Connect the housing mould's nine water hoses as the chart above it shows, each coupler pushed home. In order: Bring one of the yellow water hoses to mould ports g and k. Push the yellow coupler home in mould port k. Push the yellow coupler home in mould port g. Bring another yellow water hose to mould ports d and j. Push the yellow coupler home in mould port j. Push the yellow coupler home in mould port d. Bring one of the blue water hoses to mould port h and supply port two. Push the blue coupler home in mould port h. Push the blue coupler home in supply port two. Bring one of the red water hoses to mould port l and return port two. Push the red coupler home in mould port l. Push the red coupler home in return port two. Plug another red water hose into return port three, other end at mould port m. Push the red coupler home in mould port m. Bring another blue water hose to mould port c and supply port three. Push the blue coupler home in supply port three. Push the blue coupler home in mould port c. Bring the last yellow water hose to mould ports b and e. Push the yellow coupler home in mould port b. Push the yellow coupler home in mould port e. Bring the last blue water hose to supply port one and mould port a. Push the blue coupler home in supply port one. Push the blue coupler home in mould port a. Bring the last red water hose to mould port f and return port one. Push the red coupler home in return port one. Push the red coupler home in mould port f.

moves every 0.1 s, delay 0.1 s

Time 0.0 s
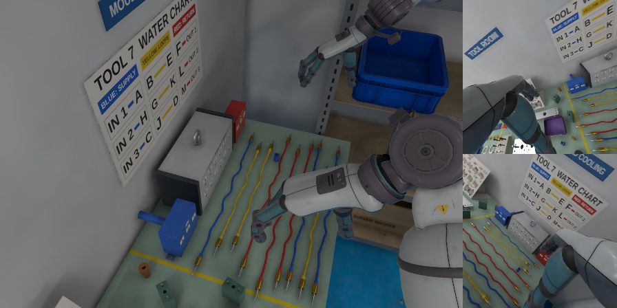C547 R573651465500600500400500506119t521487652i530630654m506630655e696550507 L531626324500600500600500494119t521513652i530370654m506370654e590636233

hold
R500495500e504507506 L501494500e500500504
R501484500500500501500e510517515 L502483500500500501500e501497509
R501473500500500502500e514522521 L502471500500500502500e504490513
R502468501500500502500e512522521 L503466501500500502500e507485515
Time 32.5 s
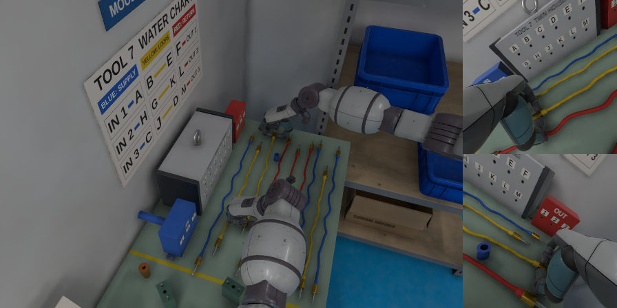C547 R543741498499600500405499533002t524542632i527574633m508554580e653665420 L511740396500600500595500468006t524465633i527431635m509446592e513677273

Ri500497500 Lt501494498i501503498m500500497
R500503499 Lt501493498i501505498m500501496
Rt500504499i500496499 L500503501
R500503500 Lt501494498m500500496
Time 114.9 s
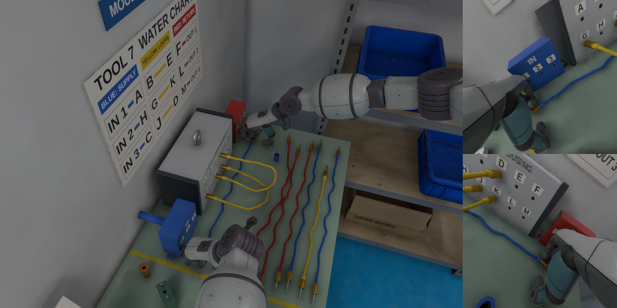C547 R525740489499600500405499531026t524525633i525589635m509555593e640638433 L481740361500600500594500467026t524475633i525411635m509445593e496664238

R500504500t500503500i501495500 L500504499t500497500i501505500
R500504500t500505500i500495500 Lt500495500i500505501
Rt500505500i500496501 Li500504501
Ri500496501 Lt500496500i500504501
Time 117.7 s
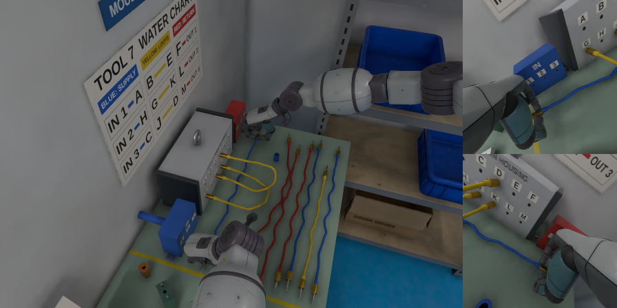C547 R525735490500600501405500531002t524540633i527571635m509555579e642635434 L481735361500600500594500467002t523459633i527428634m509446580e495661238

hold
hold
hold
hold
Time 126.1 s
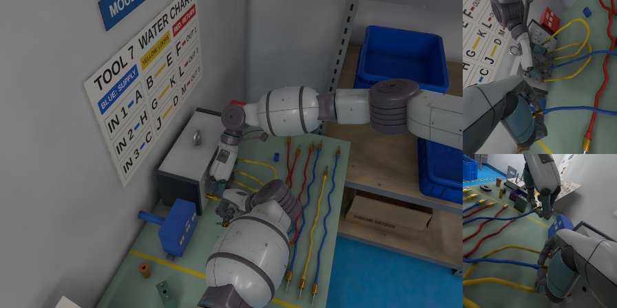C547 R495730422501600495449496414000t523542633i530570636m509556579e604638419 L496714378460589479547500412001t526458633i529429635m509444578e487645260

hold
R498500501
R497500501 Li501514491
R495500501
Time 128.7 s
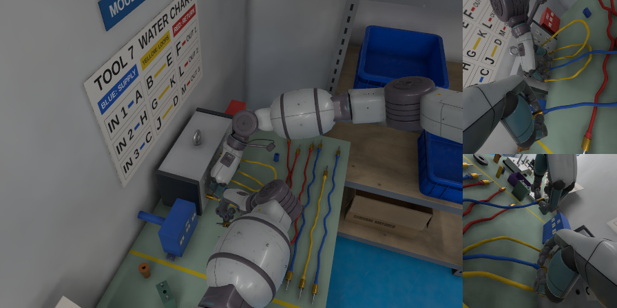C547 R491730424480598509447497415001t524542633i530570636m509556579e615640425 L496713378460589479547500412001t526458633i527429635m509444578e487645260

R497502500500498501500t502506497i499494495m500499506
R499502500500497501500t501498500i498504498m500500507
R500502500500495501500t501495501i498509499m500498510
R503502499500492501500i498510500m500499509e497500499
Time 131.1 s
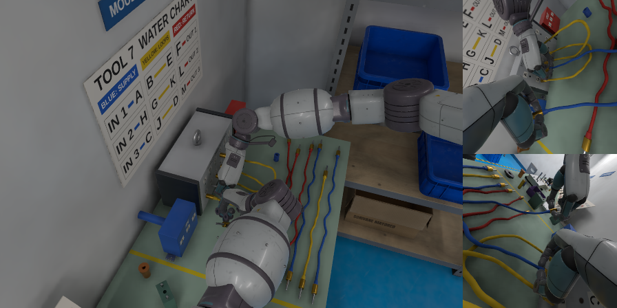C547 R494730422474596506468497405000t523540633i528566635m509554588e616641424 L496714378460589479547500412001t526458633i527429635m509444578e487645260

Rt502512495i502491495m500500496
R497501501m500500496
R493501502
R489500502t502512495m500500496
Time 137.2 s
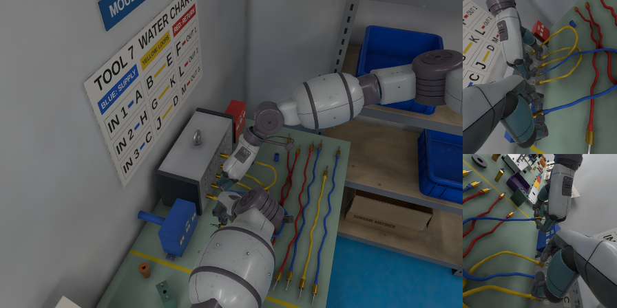C547 R499714419473594523439502420013t524535633i526582636m508555593e634626436 L493716378465593487527497404001t527458634i531430635m509444578e485641251

R510496490502516503500 L490505498501516492500e493484484
R510496491502516503500 L490506497501516492500
R508496489502516502500 L491506497501516491500
R508497491503516502500 L491508496501516491500
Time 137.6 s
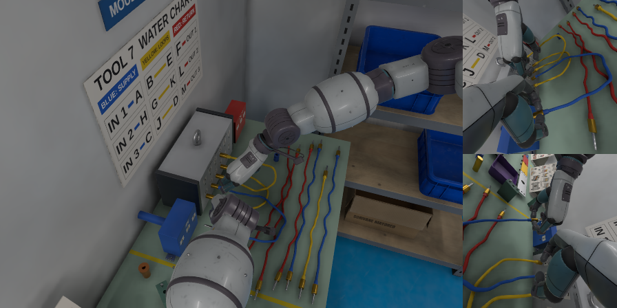C547 R503712416475592532423501436013t524535633i526582636m508555593e638620438 L489718377472596494505495400001t527458634i531430635m509444578e482635246

R507499492503515503500 L489510499501515490500
R506501494503513503500 L488515500500513489500
R505505496502510502500 L486518503499509489500
R502507499501507501500 L487521504498506489500
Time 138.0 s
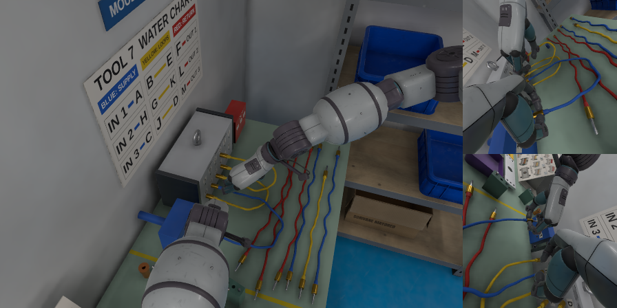C547 R507711412480590540411501455013t524535633i526582636m508555593e644629437 L485723377485599499482497402001t527458634i531430635m509444578e480631246

R501509499 L488520504498503490500
R501508499 L490517503498501492500e503509511
R501505499 L493509502e502504507
L498503501
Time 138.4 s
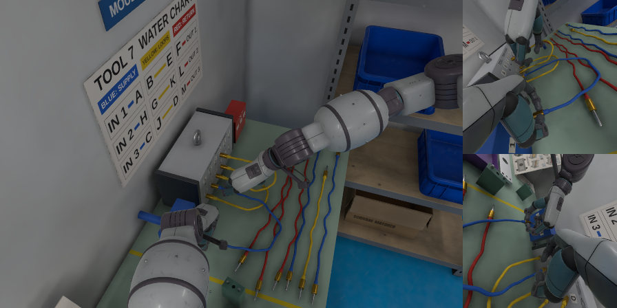C547 R507714412482589541409500459013t524535633i526582636m508555593e644631436 L481730378497600497478497403001t527458634i531430635m509444578e482634249

hold
R501501500
hold
hold
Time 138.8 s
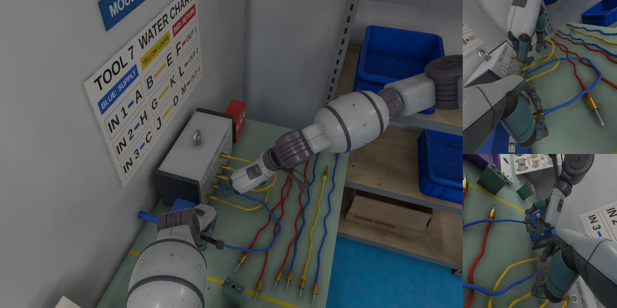C547 R508714412482589541409500459013t524535633i526582636m508555593e644632436 L481731378498600497478496403001t527458634i531430635m509444578e482634250

hold
R499500500
hold
hold
hold
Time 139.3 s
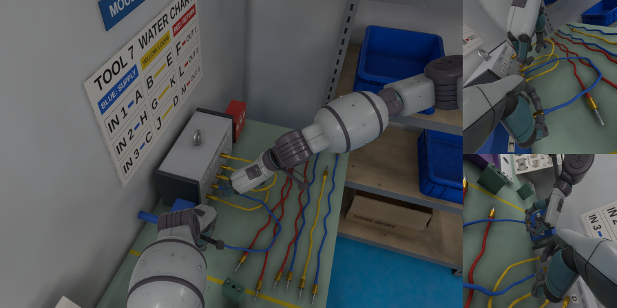C547 R507714412482589541409500459013t524535633i526582636m508555593e644632436 L481731378498600497478496403001t527458634i531430635m509444578e482634250

L497502500
L494504501
L493504502
R500500500 L493502502
L494500502
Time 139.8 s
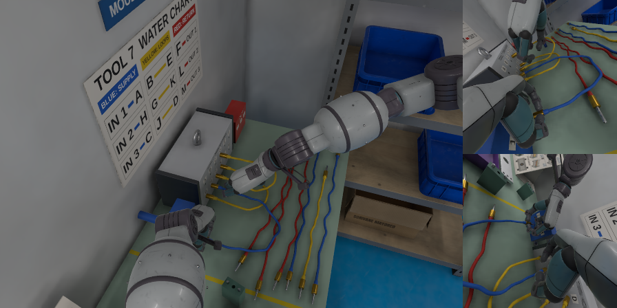C547 R507714412482589541409500459013t524535633i526582636m508555593e644632436 L479732378498600497478496403001t527458634i531430635m509444578e482635251

L495500501
L496500502
L496500502
L497500501
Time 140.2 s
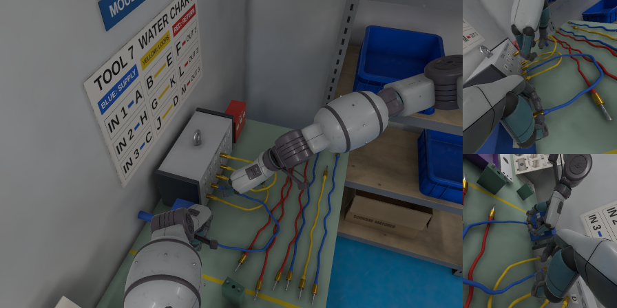C547 R507714412482589541409500459013t524535633i526582636m508555593e644632436 L477732379498600497478496403001t527458634i531430635m509444578e482635252

hold
hold
L500500500
hold
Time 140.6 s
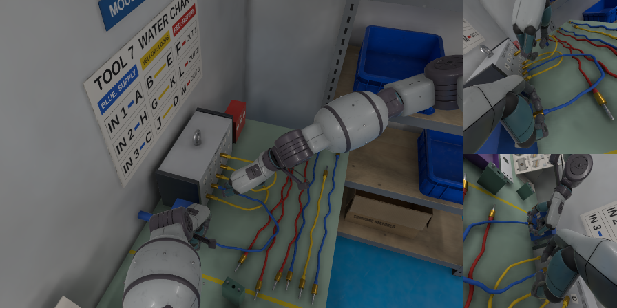C547 R507714412482589541409500459013t524535633i526582636m508555593e644632436 L476732379498600497478496403001t527458634i531430635m509444578e482635252

L498499500501500502500i499513492
L496497501503500506500t503488495i499512493
L495495501505499509500t503489495i500511493
L493492502506499511500t502490496i502510494
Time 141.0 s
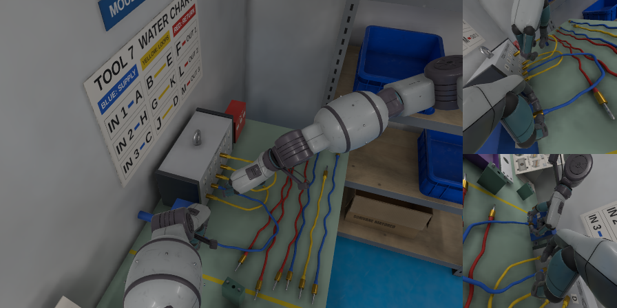C547 R507714412482589541409500459013t524535633i526582636m508555593e644632436 L476732380494600498477497403001t527458634i527429635m509444578e482635252

L494494501504500509500t500495498i501505497e497491494
L496497500502500505500t499500500i500501500
L498499500501500502500t498501500i499500499
L501501499501501501500t499501500
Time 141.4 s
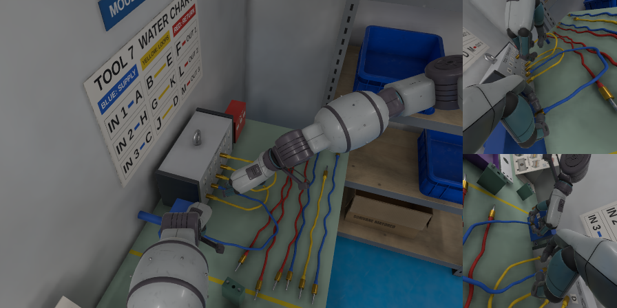C547 R507714412482589541409500459013t524535633i526582636m508555593e644631436 L474729380483598503478500403002t529458633i528428636m509444578e481632249

L505501497501503502500t499502500i499499499
L509502496501505504500t500502500i500499500
L513502495501506504500t500506500i500495500m500500501
L514502495502506505500t498505500i499492500m500501506
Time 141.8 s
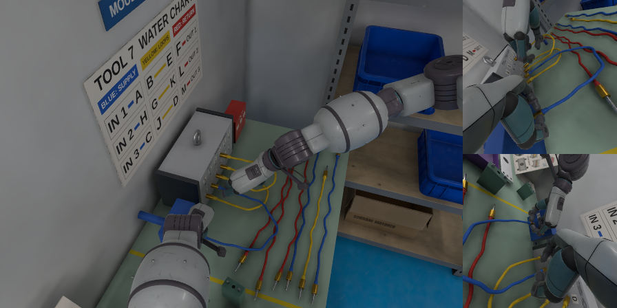C547 R507714412482589541409500459013t524535633i526582636m508555593e644632436 L476730380480598505474500403005t527460633i527427635m509444578e481632248

L510501496501505504500t498503500i499494500m500501507
Lt498499500m500500507
L501499500500501500500i500501500m500500507
L500500501t499498500i500501500m500500506
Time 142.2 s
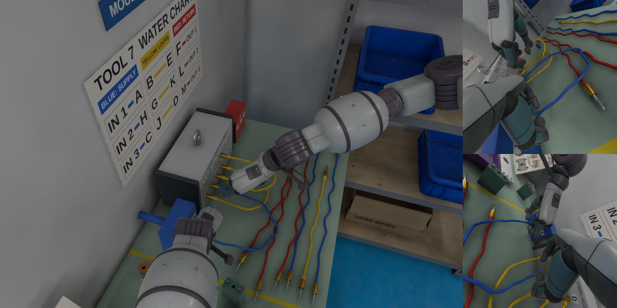C547 R507714412482589541409500459013t524535633i526582636m508555593e644632436 L480730378475597508468500405012t525464633i526420635m509445585e481633246

Lt499497500i500504500m500501506
Lt499496500i500505500
Li501505500
Lt500497500i501505500
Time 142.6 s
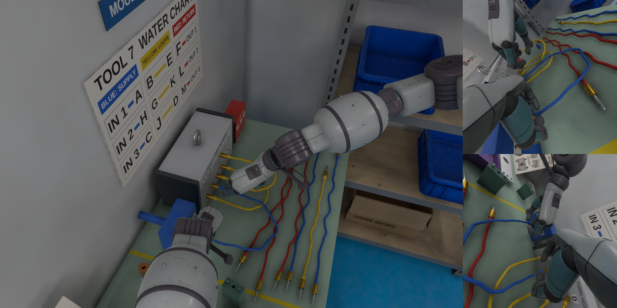C547 R507714412482589541409500459013t524535633i526582636m508555593e644632436 L480730378476597508468500405006t524461633i526423636m509446593e481632246

Lt500497500i501505500
Lt500497500i500505500
Lt500496500i500505500
Lt500501500i500501500
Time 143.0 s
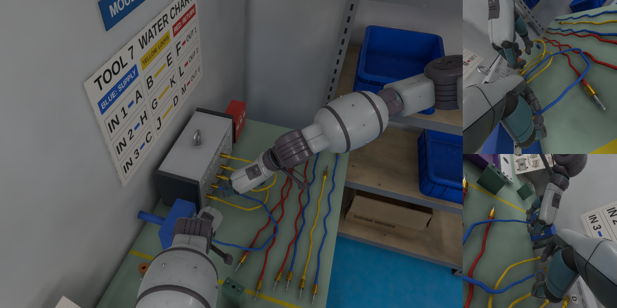C547 R507714412482589541409500459013t524535633i526582636m508555593e644632436 L480730378476597508468500405000t524458634i527429636m509446593e481632246

Lt501497498i501503498m500500499
Lt501493496i501506496m500501496
Lt501490495i502509495
Lt501490496i502510495m500500496
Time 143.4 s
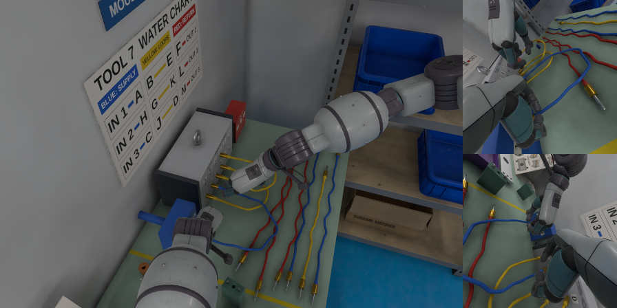C547 R507714412482589541409500459013t524535633i526582636m508555593e644632436 L480730378476597508468500405000t524457633i527431635m509446592e481632246

Lm500500496
L499500500m500500496
L497500501m500500496
L493499503t501490496m500500496
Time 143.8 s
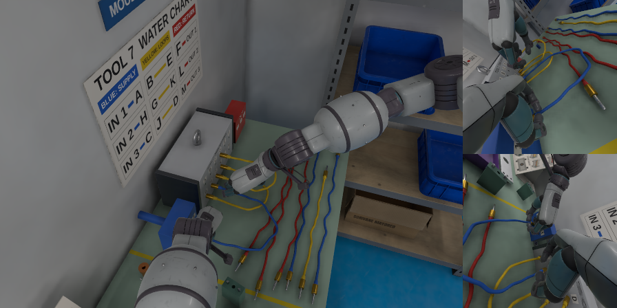C547 R507714412482589541409500459013t524535633i526582636m508555593e644632436 L480730378476597508468500405000t525456633i528432635m509446586e481633246

L490499505
L487500505m500500496
L488501505
L486500504
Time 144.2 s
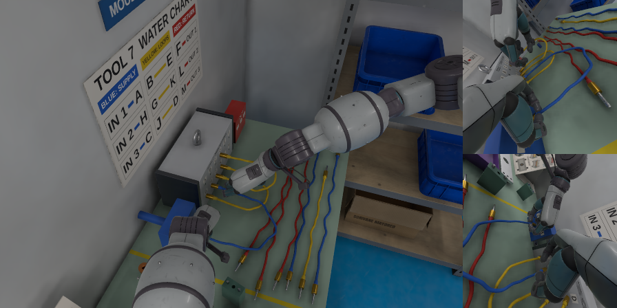C547 R507714412482589541409500459013t524535633i526582636m508555593e644631436 L478730379476597508467500405000t525456633i528432635m509446582e481632247

L483500505m500498498e499496506
L480501506e499496507
R498502501500500500500 L483501505
hold
